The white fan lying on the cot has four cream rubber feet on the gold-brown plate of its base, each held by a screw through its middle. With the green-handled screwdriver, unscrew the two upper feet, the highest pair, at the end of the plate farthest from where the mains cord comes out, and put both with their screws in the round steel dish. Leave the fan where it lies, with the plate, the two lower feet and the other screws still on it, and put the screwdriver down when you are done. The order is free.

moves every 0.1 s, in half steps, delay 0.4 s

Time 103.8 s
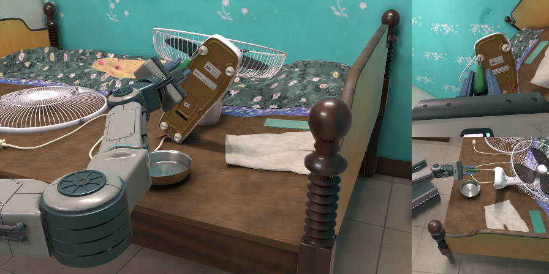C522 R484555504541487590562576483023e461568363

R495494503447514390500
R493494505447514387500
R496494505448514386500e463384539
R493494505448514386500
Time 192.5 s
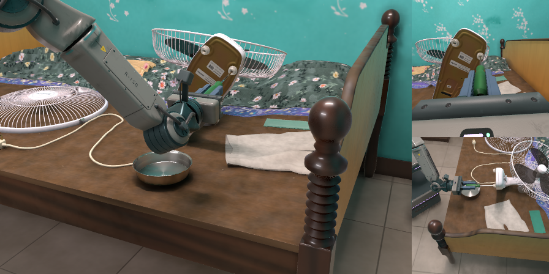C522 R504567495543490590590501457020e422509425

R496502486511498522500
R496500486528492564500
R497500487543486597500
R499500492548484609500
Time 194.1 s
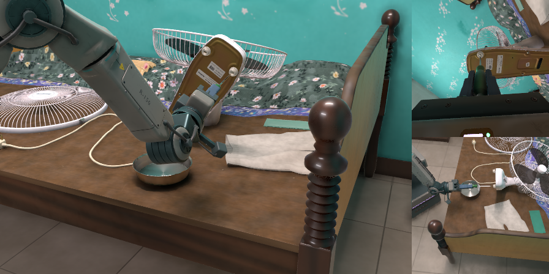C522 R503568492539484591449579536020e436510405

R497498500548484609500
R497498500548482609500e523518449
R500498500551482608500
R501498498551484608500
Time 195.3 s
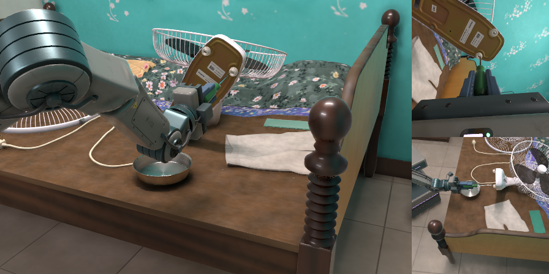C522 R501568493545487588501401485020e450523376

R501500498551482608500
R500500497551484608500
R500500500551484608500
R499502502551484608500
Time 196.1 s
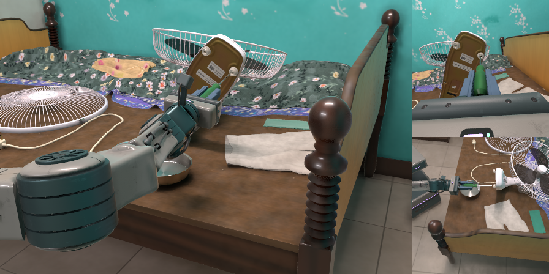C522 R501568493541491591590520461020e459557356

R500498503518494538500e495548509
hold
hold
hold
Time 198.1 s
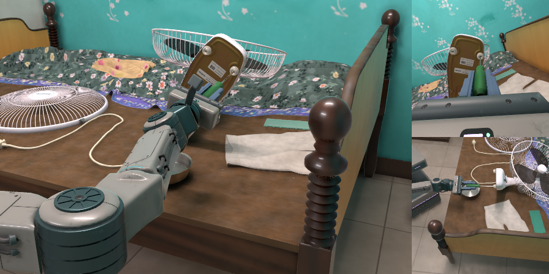C522 R503568497543490590590508457020e460565359

R499496504444514385500
R499496504444512385500
R497496503444514385500
R497496503444514382500
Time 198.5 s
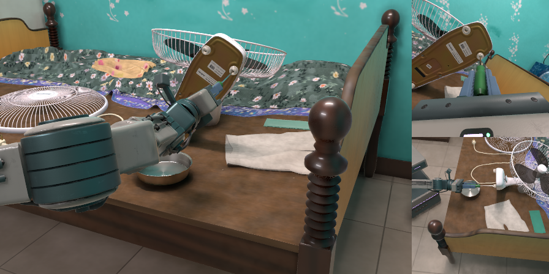C522 R503568497546489588565436458020e459549363

R497494503444514382500
R497494503445514383500
R497494503445514383500
R497494503445514383500
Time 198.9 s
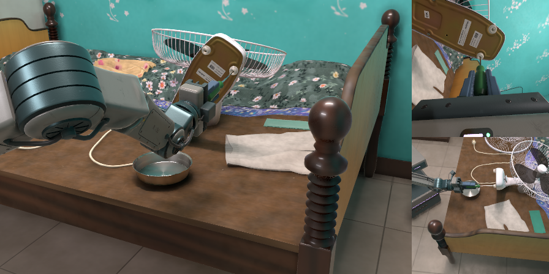C522 R503568497547486587483402494020e452528376

R496494505445514383500
R496496505448514383500
R495496503448514383500
R495496503448514383500
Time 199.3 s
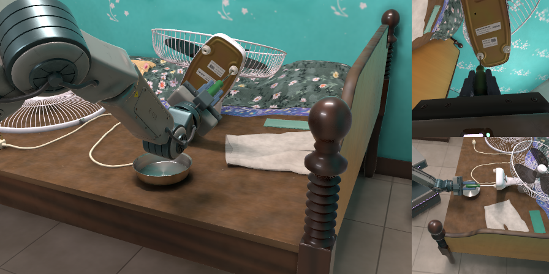C522 R504567496545484588425439527020e448520385

R493494505447514382500
R496496505447514382500
R495496506447514382500
R495498503448514383500
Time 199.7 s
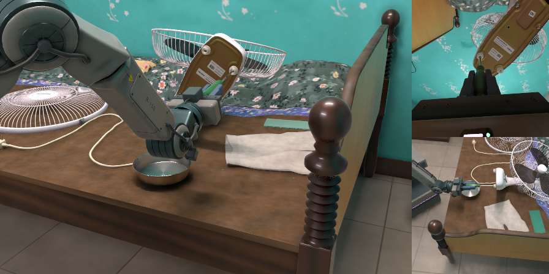C522 R504567496542484589413522545020e443514395

R495498503448514383500
R496500505447514382500
R498500506447514382500
R498500506447512382500
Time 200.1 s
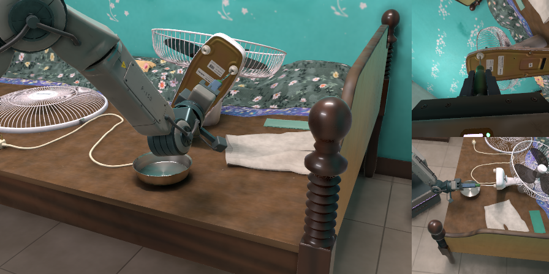C522 R504566496540486591465589529020e437511403

R499500504445512383500
R499500504445514383500
R499502504447514382500
R499502504450512390500
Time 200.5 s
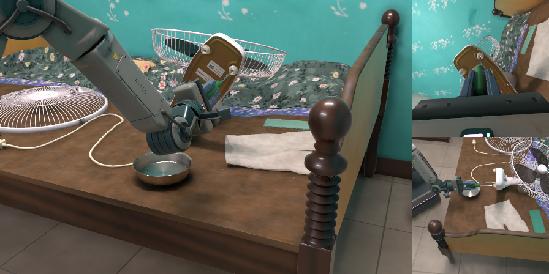C522 R503567496541488591543590492020e431508412

R499500504466506428500
R497500503484500469500
hold
hold
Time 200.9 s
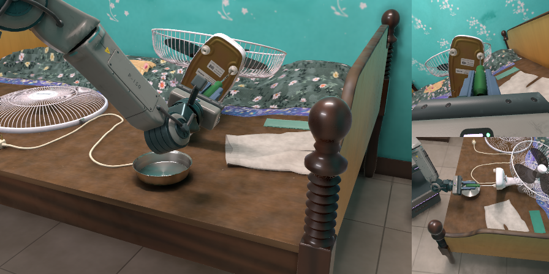C522 R504567496543490590589525461020e426508420

hold
R500500500
R504502495
R503502493
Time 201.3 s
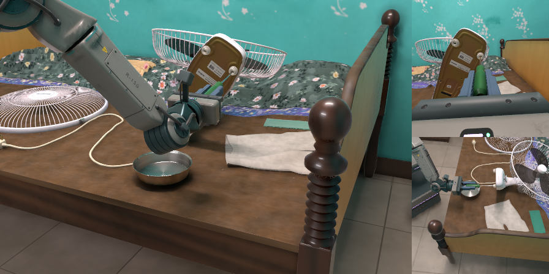C522 R504567495543490590590501457020e423508423

R502502491
R498500490
R496502486502500507500
R496502486520494542500
R497500485537488582500
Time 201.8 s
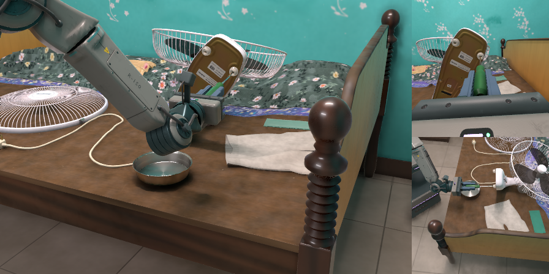C522 R505567495542491590591500458020e424509423

R500500490548486606500
R499498494548484609500
R499502502550484610500
R497500500550484610500
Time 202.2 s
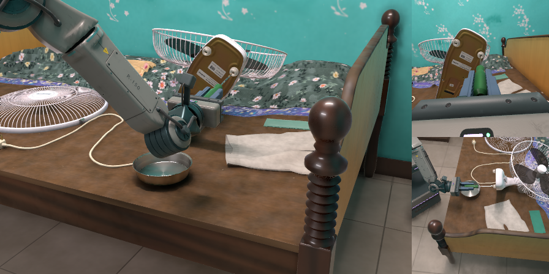C522 R504568493541490591591512460020e425508421

R496500502550484610500
R500500500548484609500
R500500500548482609500
R497498500551482608500
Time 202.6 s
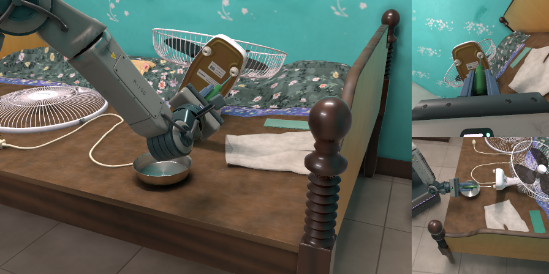C522 R504568491539489591558580485020e430508413

R497500500550484610500
R497500500550484610500
R499498502550484610500
R500498500550482610500
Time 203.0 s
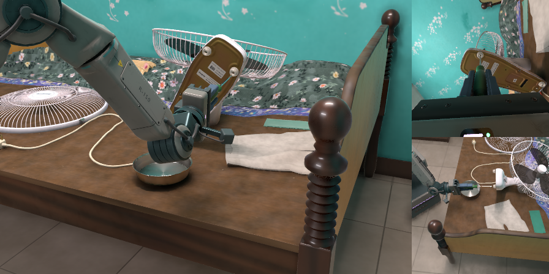C522 R503568492538486591485597521020e435510406

R497498500551482608500
R498500499549484607500
R497498500549484607500e525520451
R500498500550482610500
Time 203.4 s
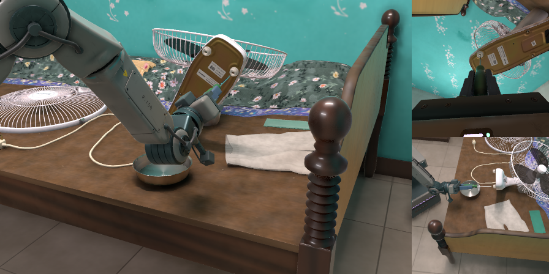C522 R503568492540484590423547543020e440512398

R500498500550482610500
R500498500551482608500
R498498499551484608500
R500498497551484608500
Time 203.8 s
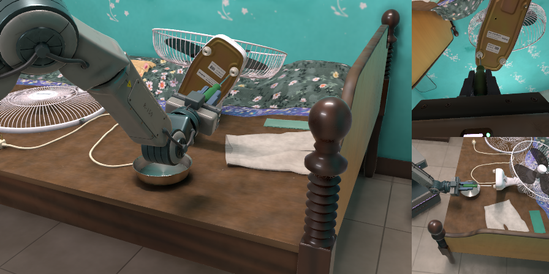C522 R502568492543483589413466536020e444515389

R498498499551482608500
R500500500551482608500
R500498500551482608500
R501498498551484608500
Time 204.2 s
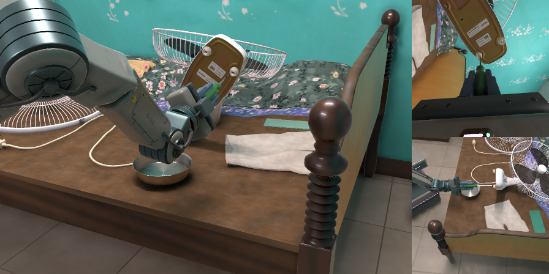C522 R502568493545486588463407504020e449521379

R501500498551484608500
R500502500551484608500
R501502498551482608500
R501500498551482608500
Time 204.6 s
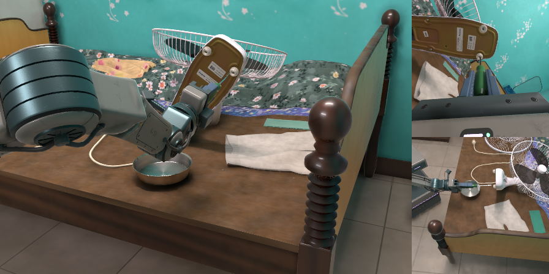C522 R501568493545488589538413470020e454533367

R501502498551484608500
R500502500549484607500
R499502502551484606500
R499502502549486602500
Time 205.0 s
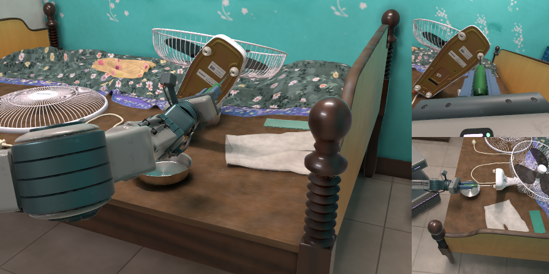C522 R501568493543491590587478456020e459552357

R500502503538488580500e493580505
R500500503524492553500
R500500503513496526500e497536507
hold
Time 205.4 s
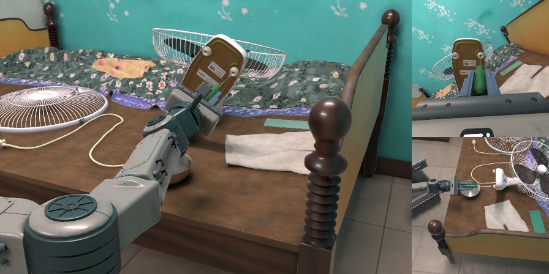C522 R501568493540490591577558473020e459573354

hold
hold
R500500500500500500500
R502500504
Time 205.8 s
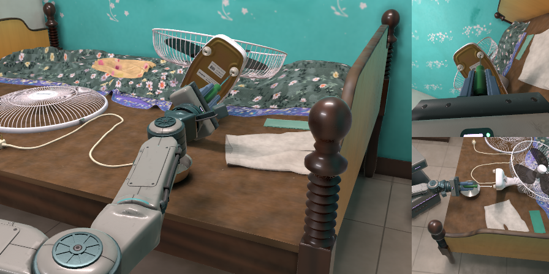C522 R501568493539488592547588491020e458585355

R507500511
R507498513
R508498512
R505498509498500499500
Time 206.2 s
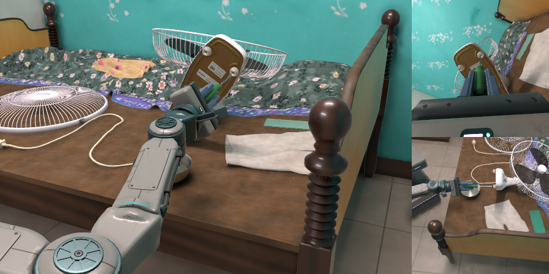C522 R501568494539488591546588492020e458586355

R504498511495502493500
R502498510491504480500
R500500510482506462500
R497502507469508436500
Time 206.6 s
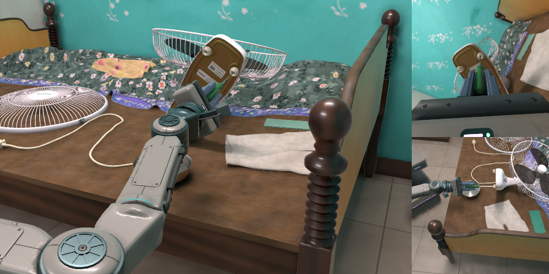C522 R503568496539488591546588492020e459586358

R493500505455512409500
R493500505446514392500
R492498506443514386500e504398508
R491498508444512385500e499390514
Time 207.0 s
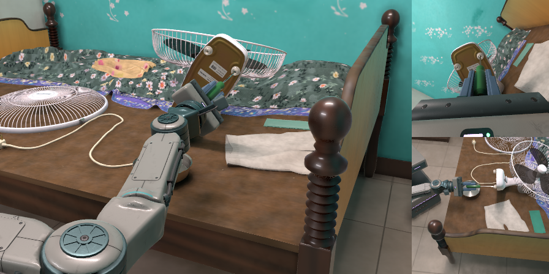C522 R503567497540489591561577483020e459583359

R491498508443512384500
R492500506443512384500
R493498505441512385500
R495498503441512385500
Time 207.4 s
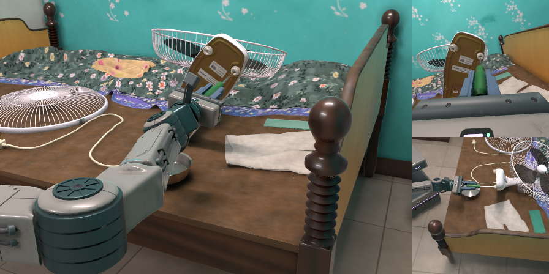C522 R503568497544490589590508456020e461568359

R495498506443512384500
R495498506444512385500
R495498506444512385500
R495498506443514384500
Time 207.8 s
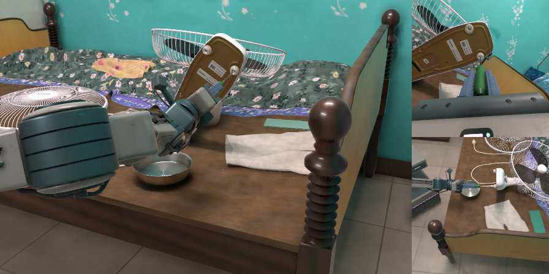C522 R503568497547489588557428460020e458545365

R495498506443514384500
R495498506443514384500
R495498506444514385500
R495498506444514385500
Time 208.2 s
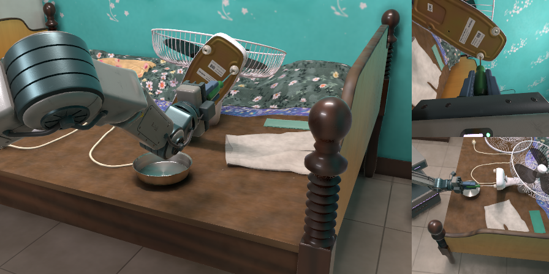C522 R503568497547485587483402493020e453529376

R495498506444512385500
R495498506443512384500
R495500506444514382500
R495500506445514383500
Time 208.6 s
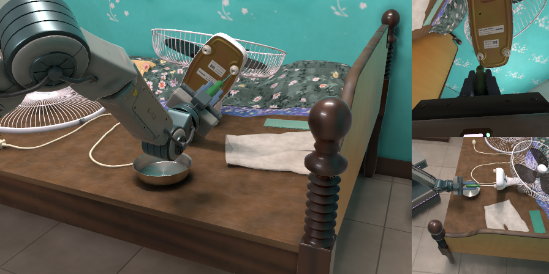C522 R504567496545483587421448531020e447519387

R495500506445512383500
R495498506444512385500
R494498508445514383500
R494500508445514383500
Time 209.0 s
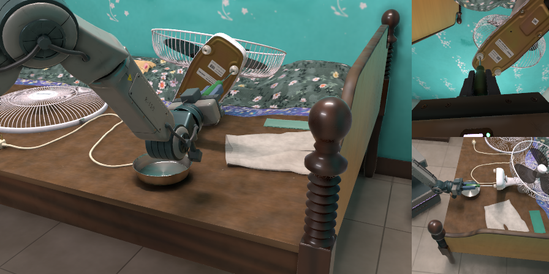C522 R504567496542483589417533546020e442514397

R495502506444512382500
R495502506443512384500
R497502507444512385500
R497502507445514383500
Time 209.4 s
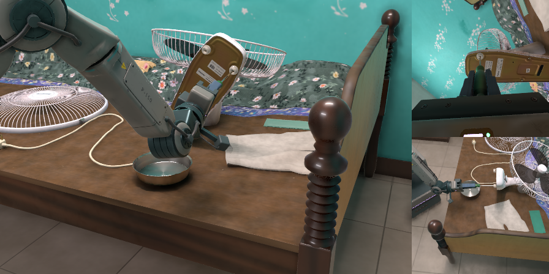C522 R504567496540485590475593527020e437511406

R497502507445514383500
R497502507445512383500
R498500506444512385500
R498500506456508408500
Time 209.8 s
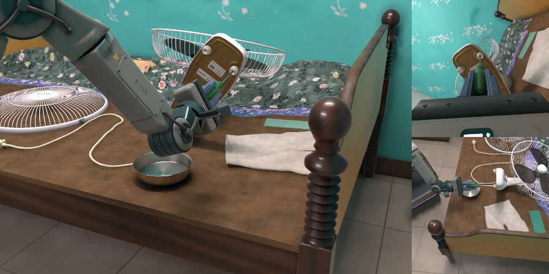C522 R504567496541488591551585488020e431509414

R495500506476502450500
hold
R495500506497496497500
hold
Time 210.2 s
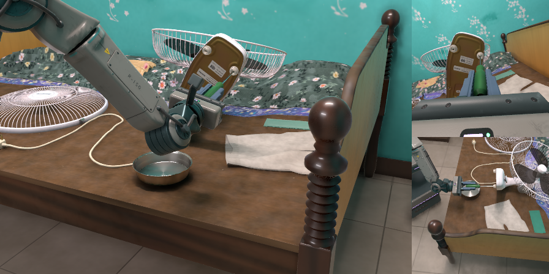C522 R504567495543490590590515458020e425509422

hold
R498500506
R500500503
R504500501
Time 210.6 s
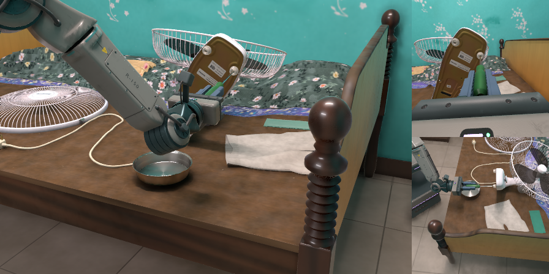C522 R505567495544490589590501456020e423509424

R506500499
R504500498
R504500498
R504500498
hold
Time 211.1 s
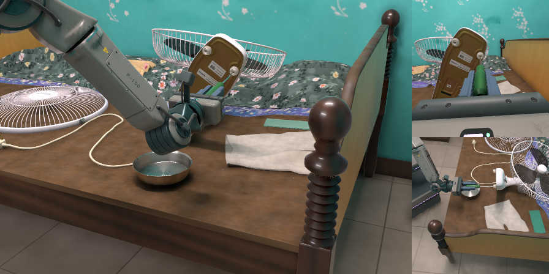C522 R505567495543491590590501457020e423509424

hold
hold
R500500500
R498500499
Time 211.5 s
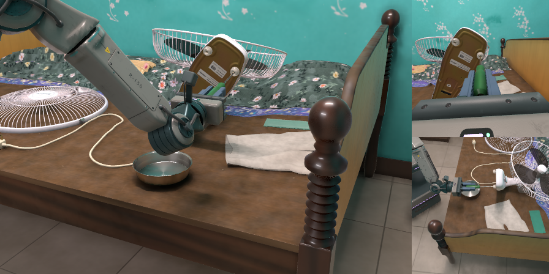C522 R506567495542491590591500458020e424509424

hold
R500500497
hold
hold
hold
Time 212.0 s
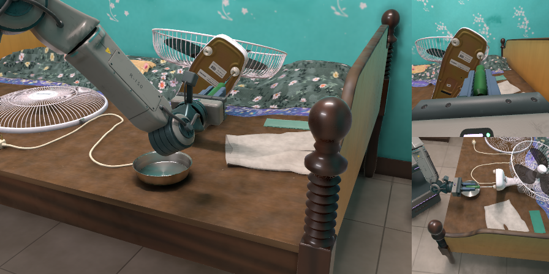C522 R506567495542491590591500458020e424509424

hold
hold
R500502500
hold
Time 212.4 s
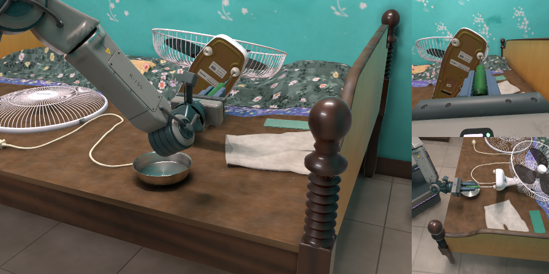C522 R506567494542491590591500458020e424509424

R500502500
hold
hold
R498500499
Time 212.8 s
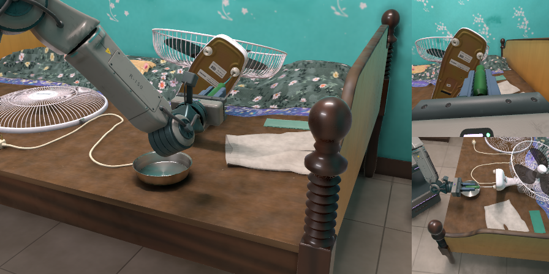C522 R506568494542491590591500458020e424509424

hold
hold
R498498499
hold
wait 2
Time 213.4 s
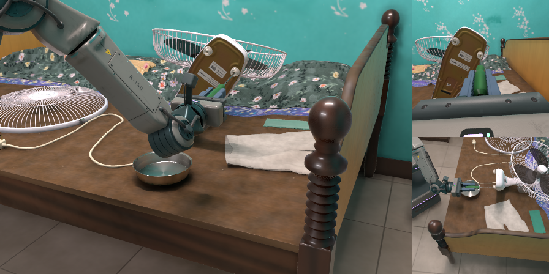C522 R506568494542491590591500458020e424510424

R500500497
R498500496
R499500494
R498500493
R496502492
R494502488
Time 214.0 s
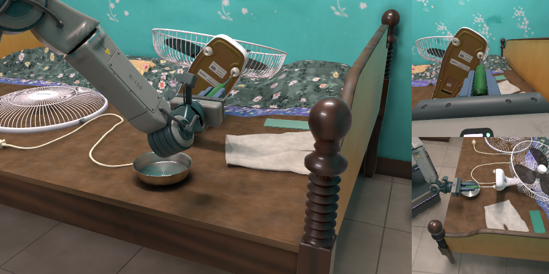C522 R505568494542491590591500458020e424509424

R494502485
R492500481503498505500
R491498485517494542500
R492494488534488582500
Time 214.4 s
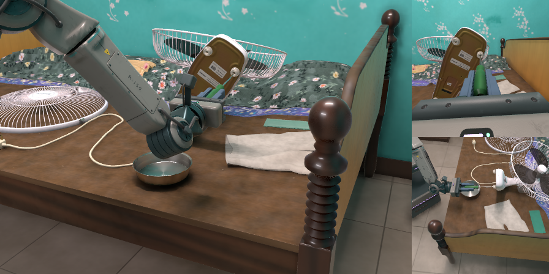C522 R505568493542491590591500458020e424509423

R490488497543484602500
R486488501548484606500
R481484508548484606500
R478484508548484606500
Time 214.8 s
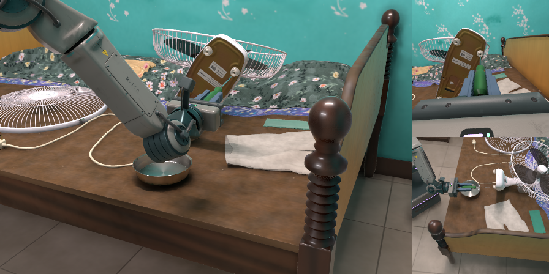C522 R503568489541491591591512460020e424508421

R474480510548484606500
R471478510548484606500
R471476510548484606500
R471478510548484606500
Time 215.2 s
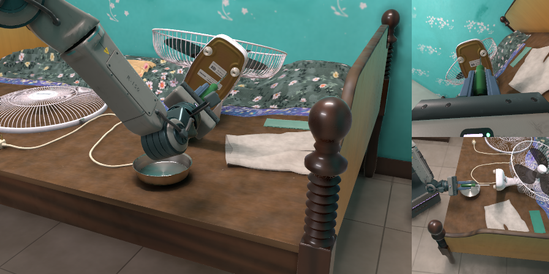C522 R500566490538489592559579484020e427505413

R471478510548484606500
R472480509548482606500
R475480508548482606500
R478484508548484606500
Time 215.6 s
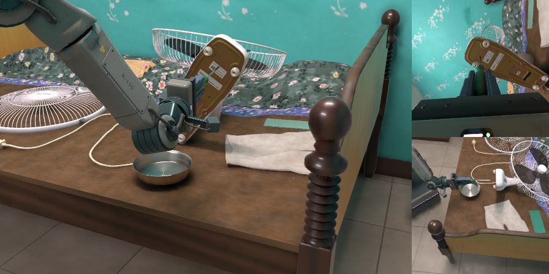C522 R495562492537486592490598519020e429503406

R482484509548484606500
R490488510549484607500
R495492509549484607500e525512463
R500496510548484606500
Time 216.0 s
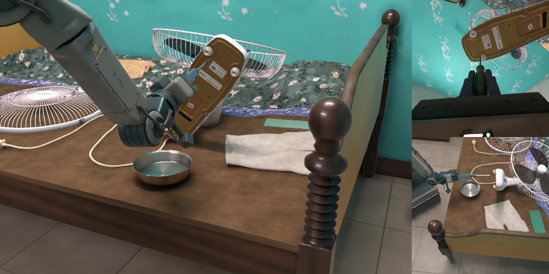C522 R489558494539483591427554542020e429501400

R503496505549482604500
R503496505547484600500
R503496505537488579500
R502498507524492553500
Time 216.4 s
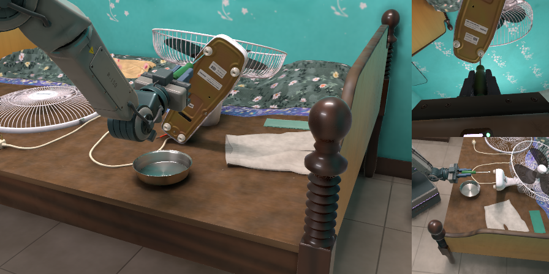C522 R486556496543482589411474538020e432502393

R502500504513494526500
R503500500505498509500
R500500500
hold
